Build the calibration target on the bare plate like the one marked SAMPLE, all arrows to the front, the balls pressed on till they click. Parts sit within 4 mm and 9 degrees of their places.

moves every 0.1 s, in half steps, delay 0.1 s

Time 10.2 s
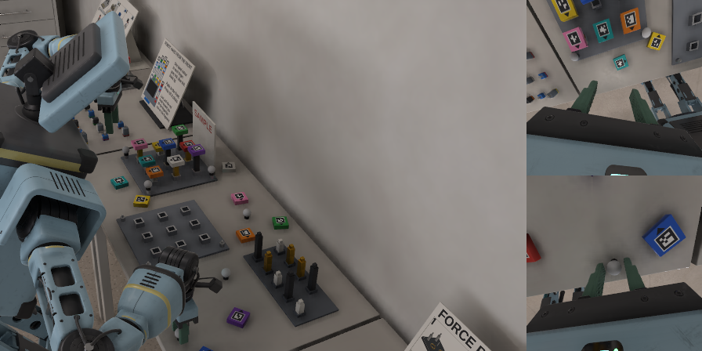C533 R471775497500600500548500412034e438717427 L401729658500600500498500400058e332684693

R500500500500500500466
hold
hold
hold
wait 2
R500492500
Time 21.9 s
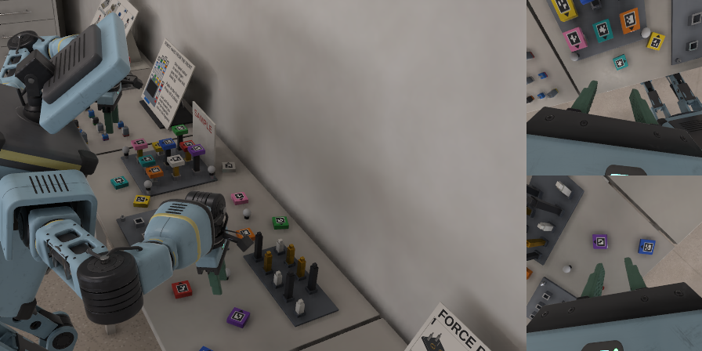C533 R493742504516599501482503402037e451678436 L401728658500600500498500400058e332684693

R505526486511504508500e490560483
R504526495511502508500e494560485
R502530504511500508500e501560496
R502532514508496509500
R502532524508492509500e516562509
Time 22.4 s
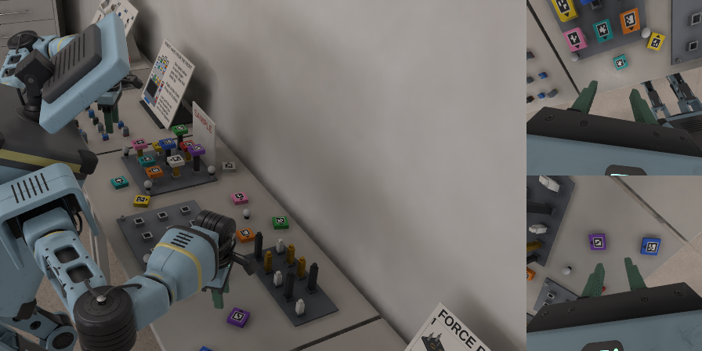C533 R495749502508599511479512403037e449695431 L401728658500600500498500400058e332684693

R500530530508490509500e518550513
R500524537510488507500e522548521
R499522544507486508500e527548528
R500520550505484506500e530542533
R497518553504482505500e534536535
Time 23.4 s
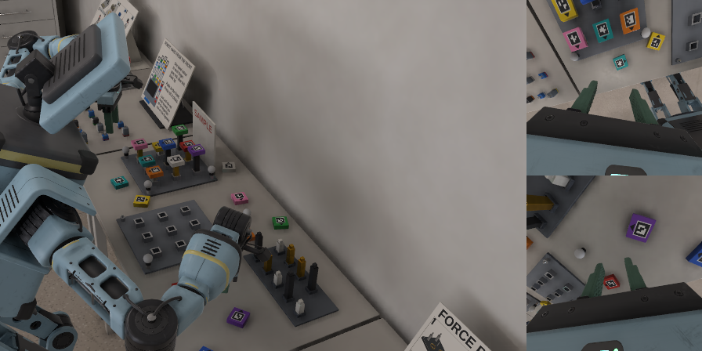C533 R494759527492598519509519402037e464717447 L401728658500600500498500400058e332684693

R500496547497478498500e534500545
R499494544495480496500e532494544
R500492540494482495500e529490542
R500492537494482495500e526488539
R500490533494482495500e524484538
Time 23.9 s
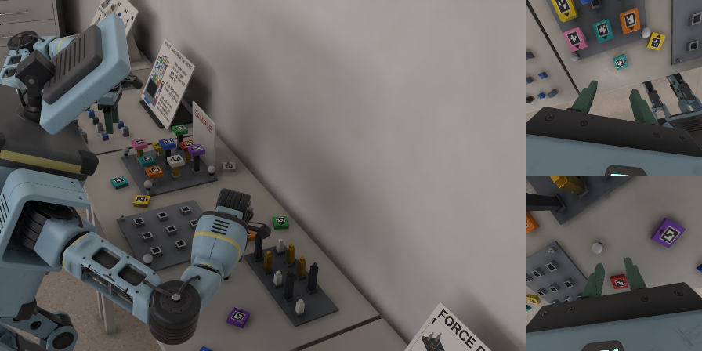C533 R494758541492599511529513405037e475716462 L401729658500600500498500400058e332684693

R500490530494484495500e522484534
R501490526495486494500e519484532
R500490523495488494500e516482529
R503492520494488495500e512482527
R504492515494490495500e512484524
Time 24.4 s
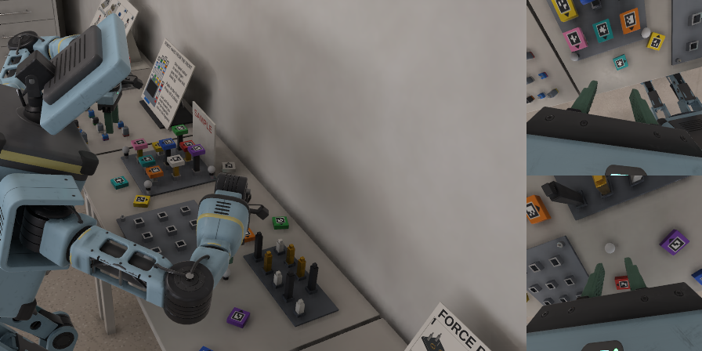C533 R494755547496600505541506409037e479712469 L401728658500600500498500400058e332685693

R503494512494492495500e510488520
R500494510495494496500e508490516
R501492508498496496500e504490511
R501498506497496498500e504494508
hold
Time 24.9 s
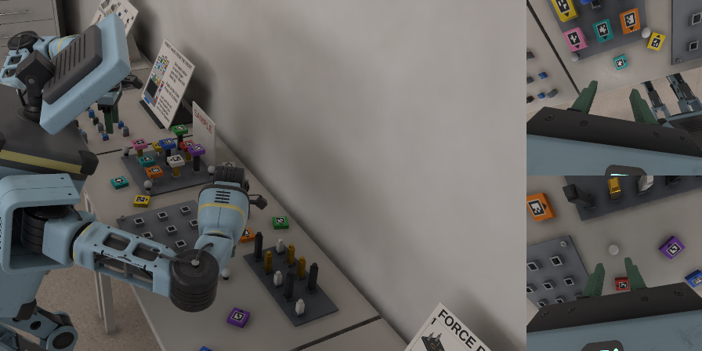C533 R495753550500600501547501412037e482709474 L401728658500600500498500400058e332684693

hold
R500498500
hold
hold
R500506500
R500514500
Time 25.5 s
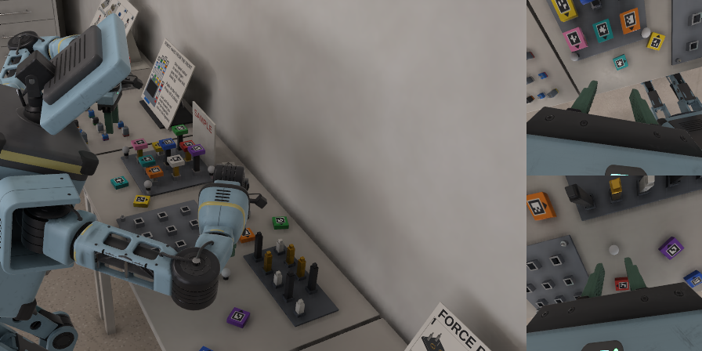C533 R495754550500600500548500412037e482708475 L401729658500600500498500400058e332685693

R500528500
R500542500
R498556499
R500564500
R500558500501500498500
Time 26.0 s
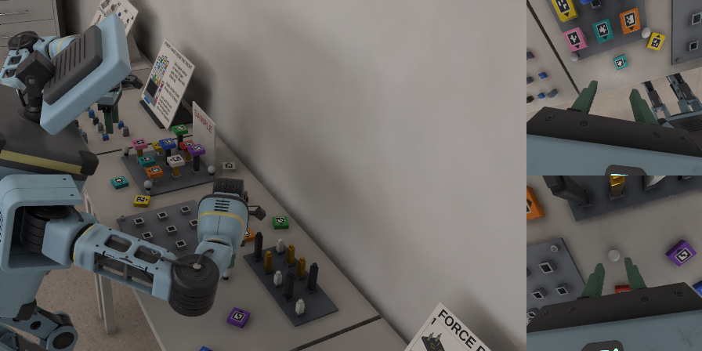C533 R494765550500600500548500412037e481712475 L401729658500600500498500400058e332685693

R499548502
R500532500
R500520500
R500508500
hold
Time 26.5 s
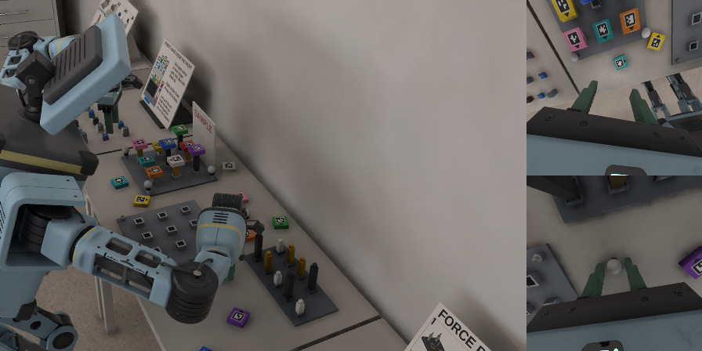C533 R494774550500600500548500412037e480717474 L401729658500600500498500400058e332685693

hold
R500500500500500500463
hold
hold
hold
hold
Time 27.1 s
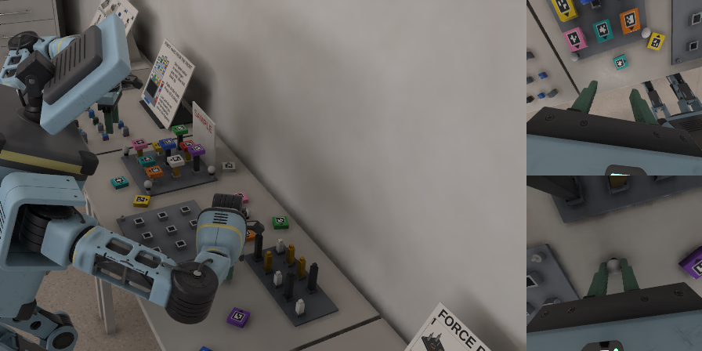C533 R494774550500600500548500412023e480717474 L401729658500600500498500400058e332685693

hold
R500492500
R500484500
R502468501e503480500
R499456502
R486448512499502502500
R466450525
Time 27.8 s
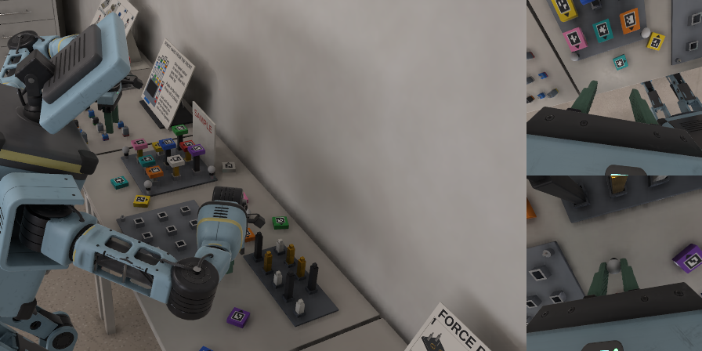C533 R495768551501600500548500412023e481714474 L401728658500600500498500400058e332684693

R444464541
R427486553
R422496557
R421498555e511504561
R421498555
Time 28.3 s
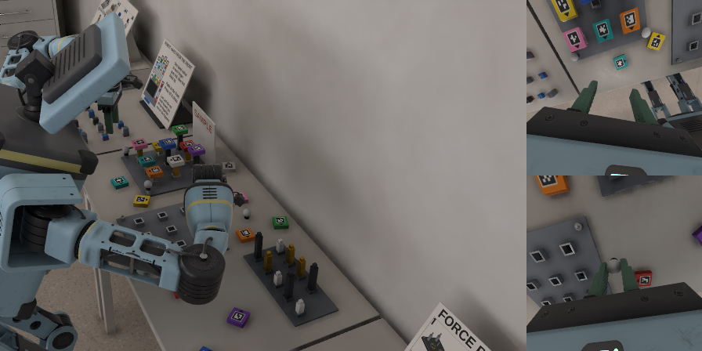C533 R477760563500600500547500412008e484714489 L401729658500600500498500400058e332684693

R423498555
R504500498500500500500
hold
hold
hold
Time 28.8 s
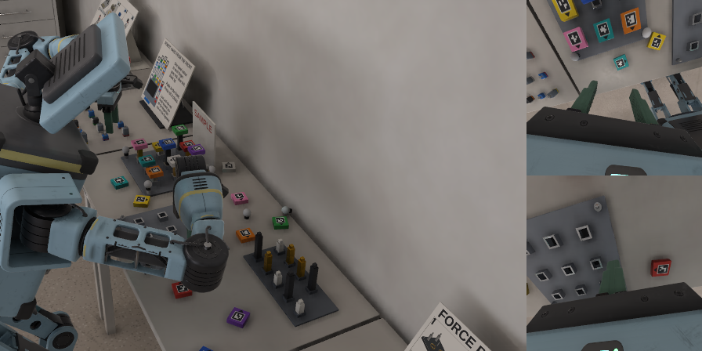C533 R470760568500600500547499412000e485714493 L401729658500600500498500400058e332684693

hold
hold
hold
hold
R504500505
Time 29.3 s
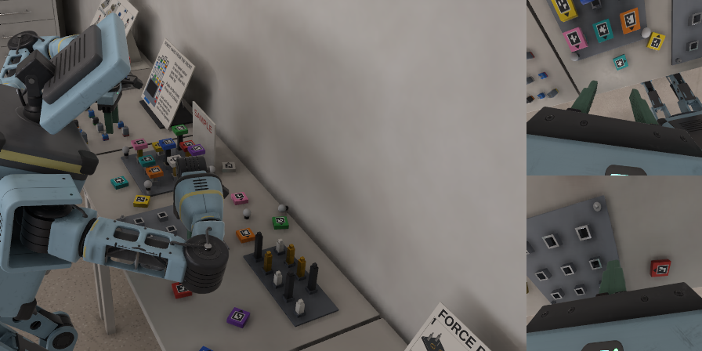C533 R470760568500600500547500412000e485714493 L401729658500600500498500400058e332684693

R509500512501500498514
R516498522501500498508
R525496534502500497512
R534494545504500495500
R542494557502500494510
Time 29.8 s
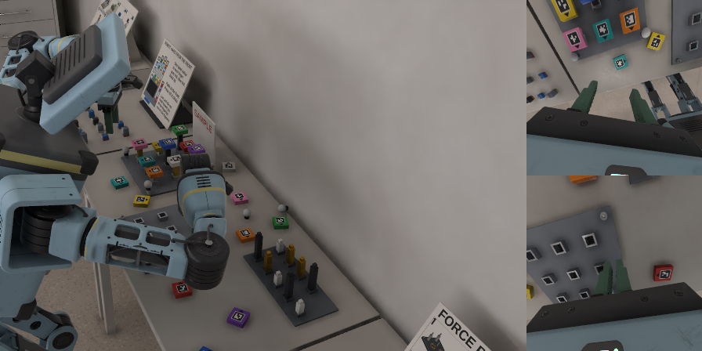C533 R474760572501600501547500412015e485714497 L401729658500600500498500400058e332684693

R551494566502500494500e501486556
R553496573505498494506e498486559
R553500575506498492500e496490562
R553504575504500491503
R555506577503500492500
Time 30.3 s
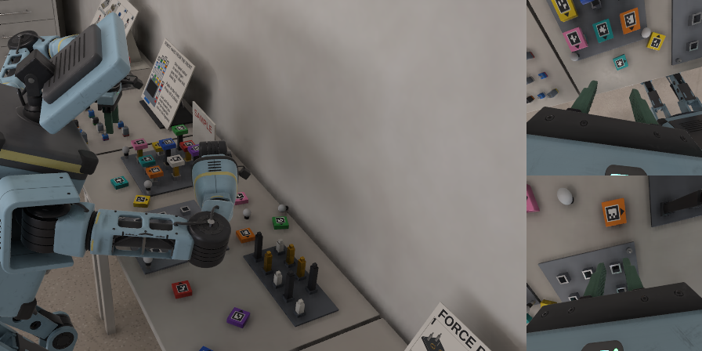C533 R487759590507600504548500412031e485712512 L401729658500600500498500400058e332684693

R553508575505500494500
R547512570506500492500
R541512561504500491503
R536510549
R527508540504500495500
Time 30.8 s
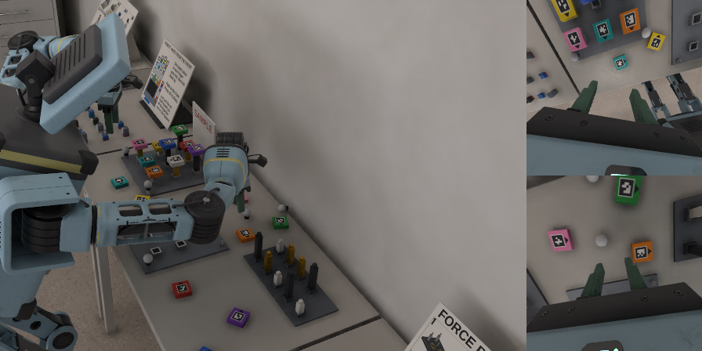C533 R501761610513599506547500412037e480711530 L401729658500600500498500400058e332684693

R518506526
R511504516
hold
hold
hold
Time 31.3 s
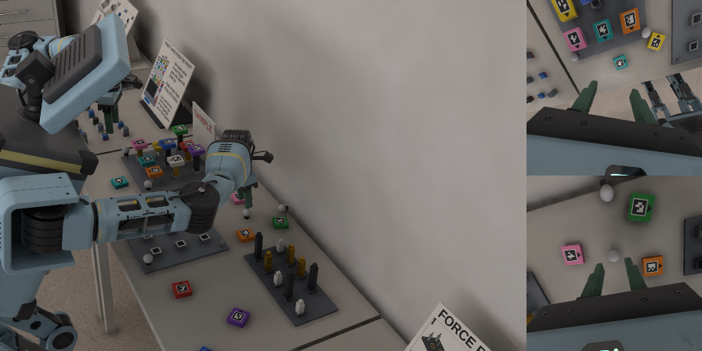C533 R505763616515599508547500412037e477711538 L401729658500600500498500400058e332684693

R502506501
R502516504
R504528505501500498500
R507538508
R508544506e493514510
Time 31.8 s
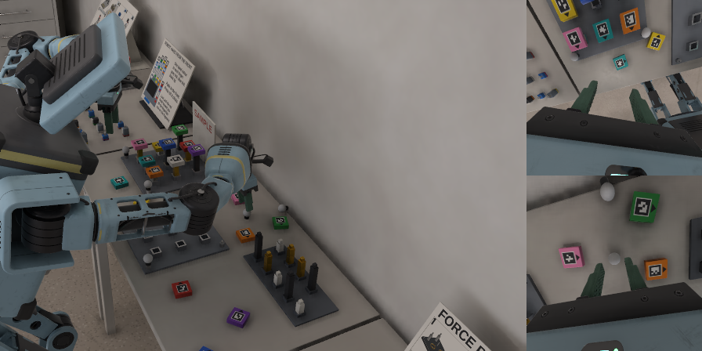C533 R506767617516598508547500412037e476712538 L401729658500600500498500400058e332684693

R506544505e493512510
R506530502
R502518501
R500510500
hold
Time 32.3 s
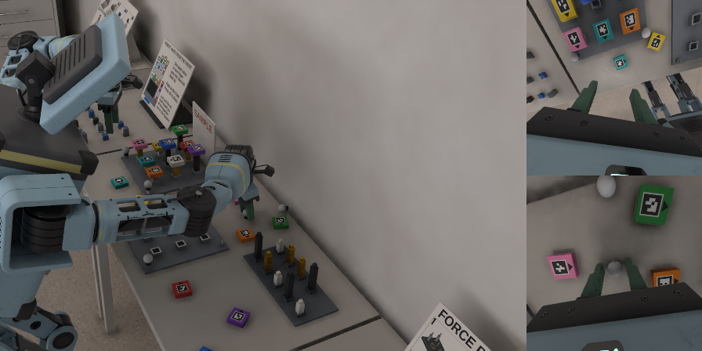C533 R507776618516598509547500412037e474716540 L401729658500600500498500400058e332684693

hold
R500500500500500500497
hold
R500500500500500500497
hold
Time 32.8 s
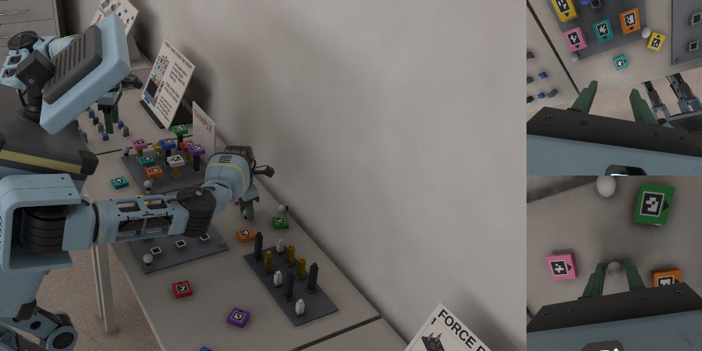C533 R507776618516598509547500412031e474716540 L401729658500600500498500400058e332684693

R500500500500500500497
hold
R500500500500500500497
hold
R500500500500500500497
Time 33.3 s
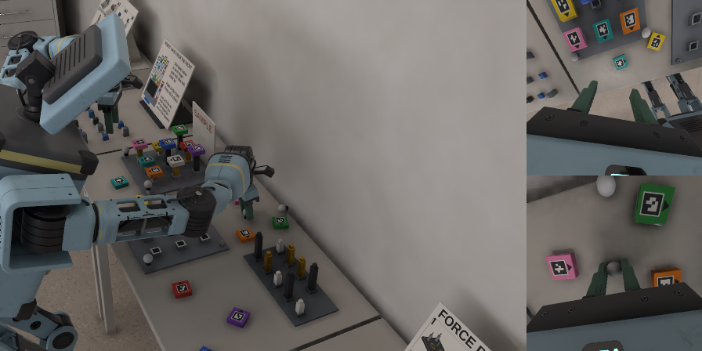C533 R507776618516598509547500412024e474716540 L401729658500600500498500400058e332684693

hold
R500500500500500500497
hold
R500500500500500500497
hold
R500500500500500500497
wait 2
R500494500
R498486499
R494474498500500500497
R488464499
R481464498499498502497
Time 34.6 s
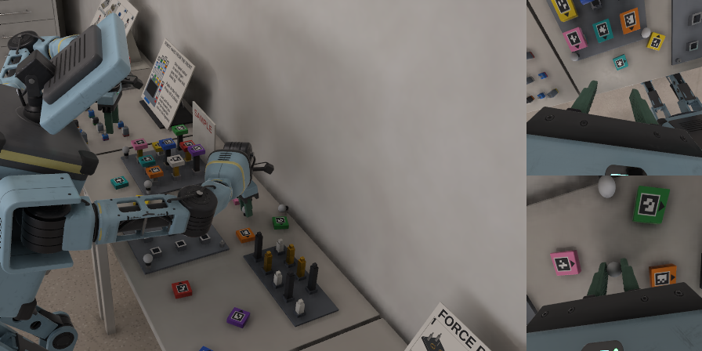C533 R506772618516598509547500412024e475715540 L401729658500600500498500400058e332684693

R475470496
R478480496500500500497
R486488499500500500497
R493494500
R497498500500500500497
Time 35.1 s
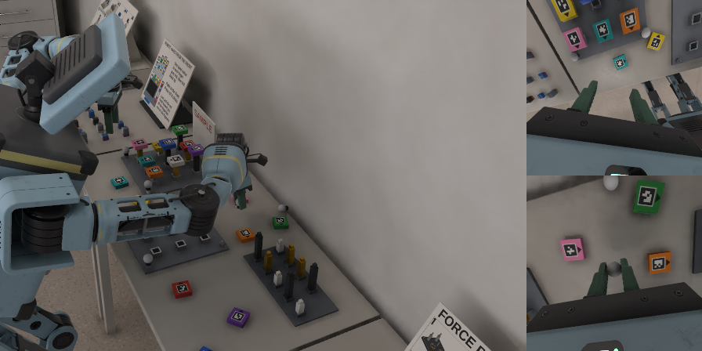C533 R501766617515598508548500412023e477712537 L401729658500600500498500400058e332684693

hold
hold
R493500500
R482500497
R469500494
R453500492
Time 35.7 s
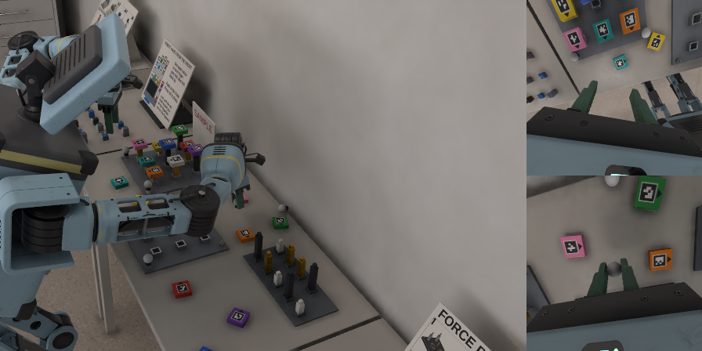C533 R499765617515598508548500412023e477713537 L401729658500600500498500400058e332684693

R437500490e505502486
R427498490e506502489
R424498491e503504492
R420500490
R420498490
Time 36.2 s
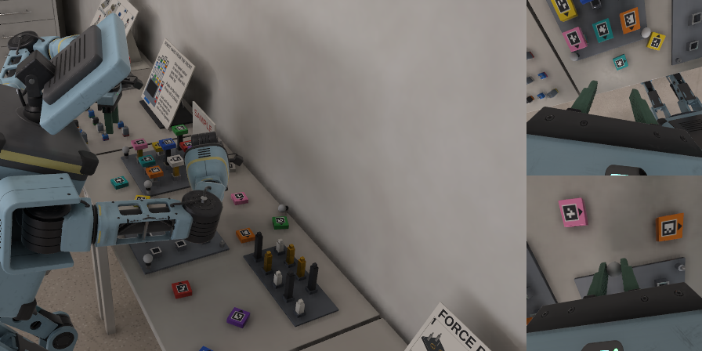C533 R482765614516598509548500412023e479714533 L401729658500600500498500400058e332685693

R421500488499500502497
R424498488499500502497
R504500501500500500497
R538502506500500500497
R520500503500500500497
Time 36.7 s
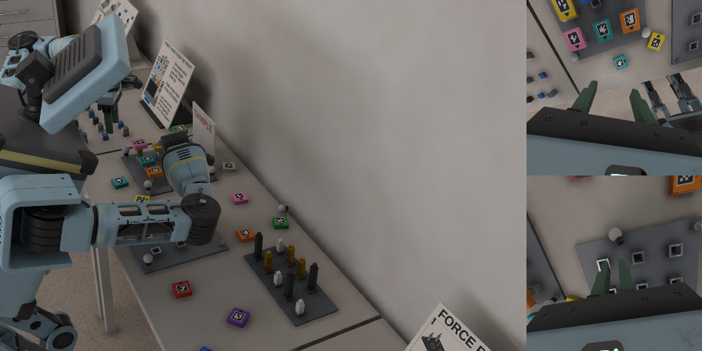C533 R467765612516598509548500412016e478716533 L401729658500600500498500400058e332684693

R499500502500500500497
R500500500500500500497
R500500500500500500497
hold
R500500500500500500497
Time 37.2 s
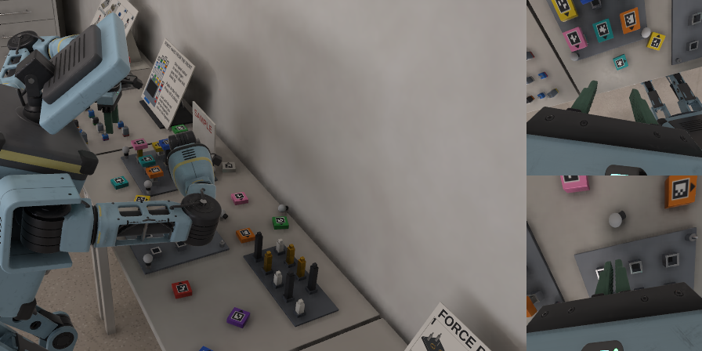C533 R469765613516598508548500412007e478716533 L401729658500600500498500400058e332684693

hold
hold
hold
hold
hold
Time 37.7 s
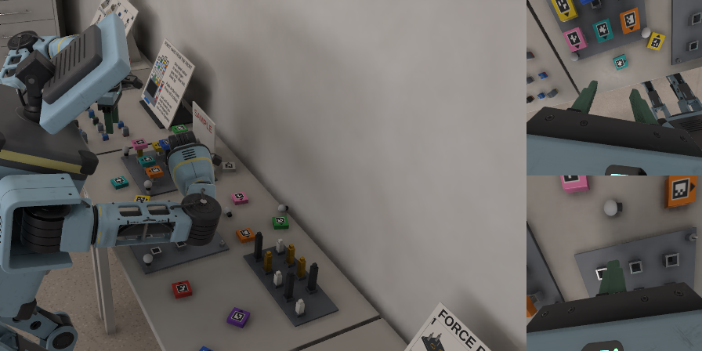C533 R469765613516598508548500412000e478716533 L401729658500600500498500400058e332684693

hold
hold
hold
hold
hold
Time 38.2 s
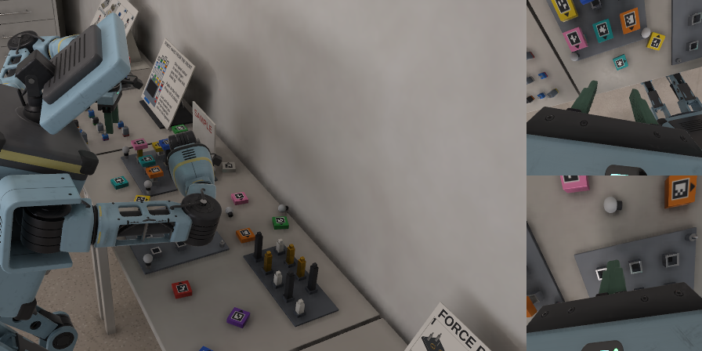C533 R469765613516598508548500412000e478716533 L401729658500600500498500400058e332684693

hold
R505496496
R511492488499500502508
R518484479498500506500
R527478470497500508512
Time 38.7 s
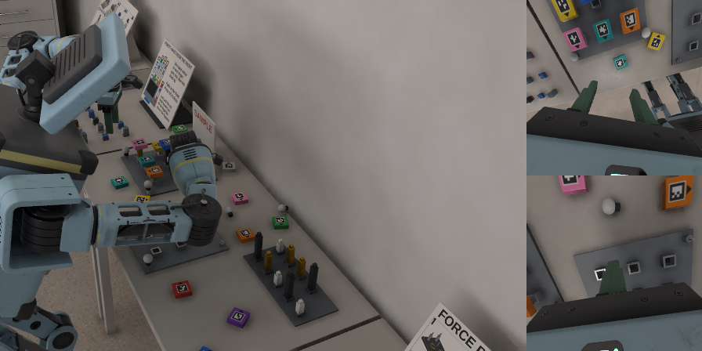C533 R471764612515598508548500412001e478716532 L401729658500600500498500400058e332684693

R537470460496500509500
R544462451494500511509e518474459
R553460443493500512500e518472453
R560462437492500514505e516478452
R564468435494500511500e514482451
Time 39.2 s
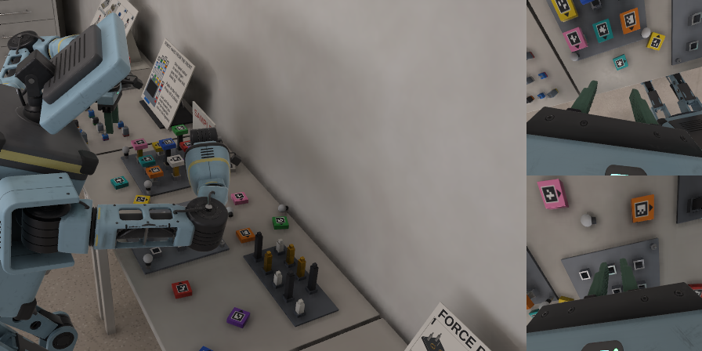C533 R481755600506600504548500412022e483711522 L401729658500600500498500400058e332684693

R567474435495500506503e511484448
R571480436e508486449
R573488437499500502503e506490449
R573496437e503494452
R571502439e502496457
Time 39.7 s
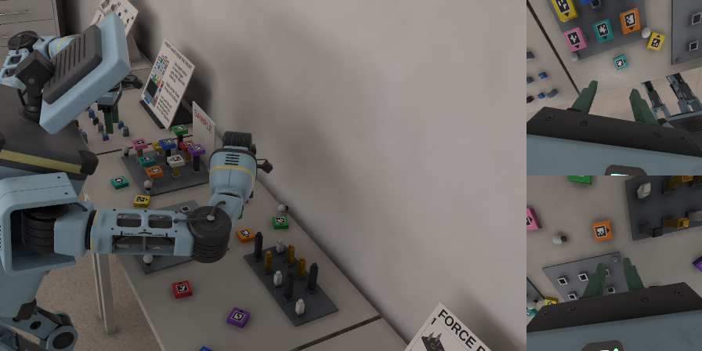C533 R500749582500600500548500412033e486707507 L401729658500600500498500400058e332684693

R564518445
R552530457
R531540476
R510546490498500499504
R501536498
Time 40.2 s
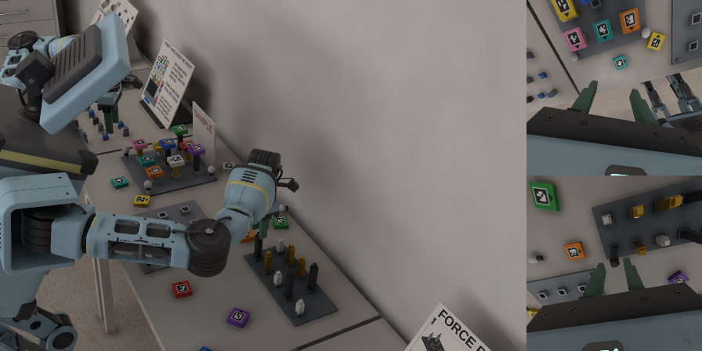C533 R515755569500600500548501412033e486709499 L401729658500600500498500400058e332684693

R500520500
R500510500
hold
hold
R500500500500500500503
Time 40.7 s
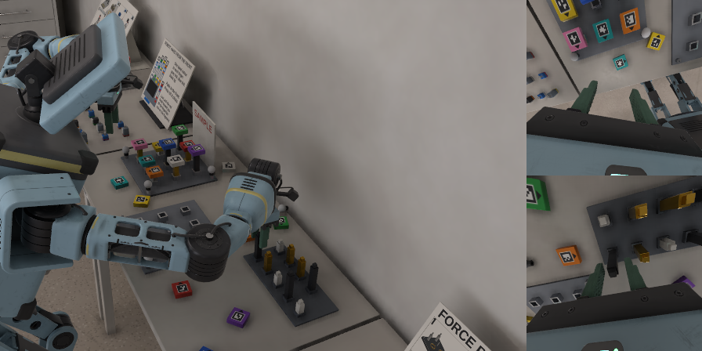C533 R516760569500600500548500412037e485711499 L401729658500600500498500400058e332684693

hold
R500500500500500500497
hold
R500500500500500500497
hold
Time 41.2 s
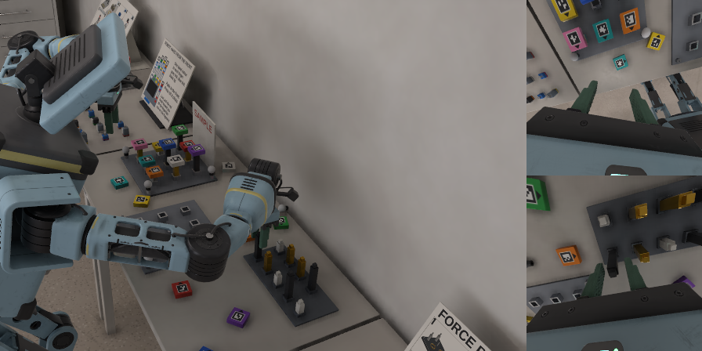C533 R516760569500600500548500412037e485711498 L401729658500600500498500400058e332684693

hold
R499504502
R500510503
R500520503500502500500
R499524504
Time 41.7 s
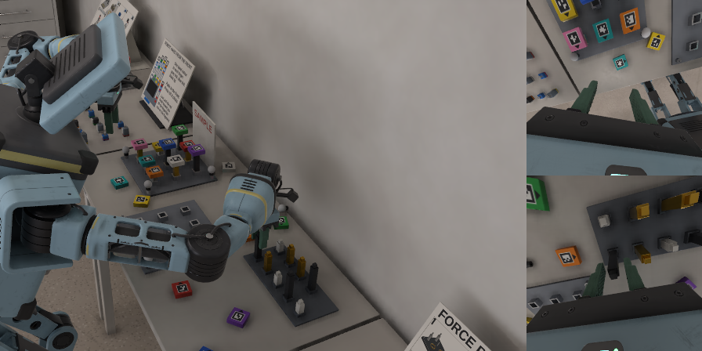C533 R516762569500600500548500412034e485712499 L401729658500600500498500400058e332684693

R499522502
R500514500
R500506500
hold
R499500502502500501494
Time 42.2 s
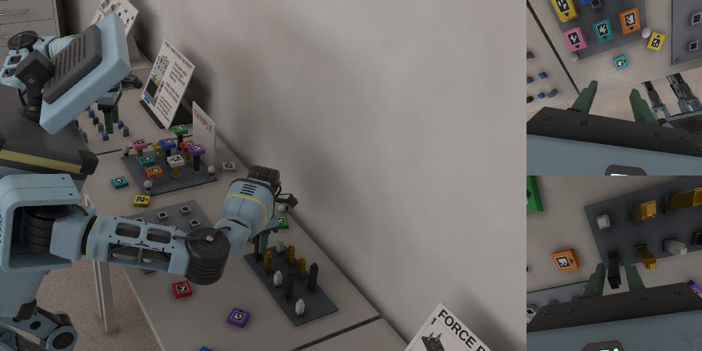C533 R516766570500600500547500412034e485714499 L401729658500600500498500400058e332684693

hold
R500500500500500500494
hold
R500500500500500500494
hold
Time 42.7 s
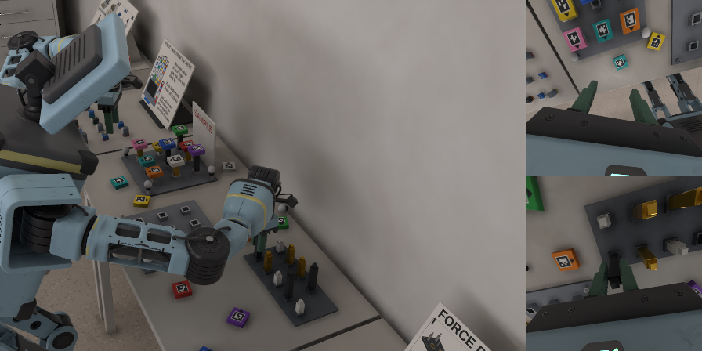C533 R515766570500600500547500412016e485714499 L401729658500600500498500400058e332684693

R500500500501500498494
hold
R500500500500500500500
hold
hold
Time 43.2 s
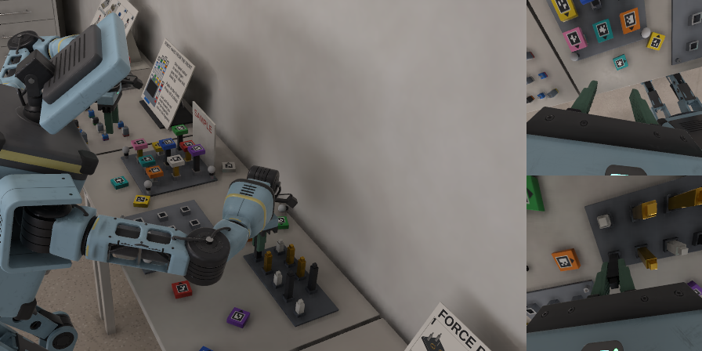C533 R515766570500600500547500412016e485714499 L401729658500600500498500400058e332684693

hold
R500492500
R502484501
R500468503
R494458505499498502500e505476504
R470466513e504480505
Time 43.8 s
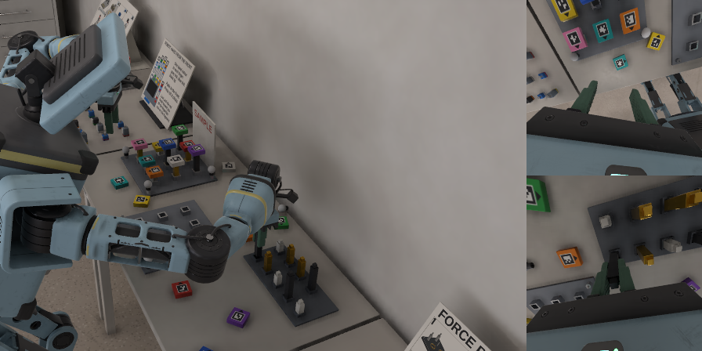C533 R515761570500600501547500412016e485713499 L401729658500600500498500400058e332684693

R446480522
R434490528
R428498529
R427500530500500500500
R426500529
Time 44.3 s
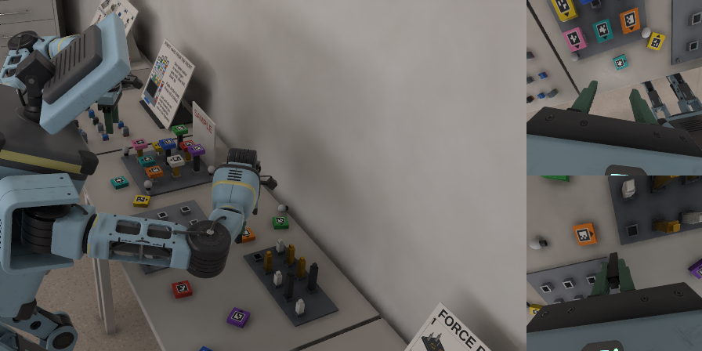C533 R499757577500600500548500412016e486711501 L401729658500600500498500400058e332684693

R427500527
R431500525
R439504524e499502524
R452508521e499500522
R469508514
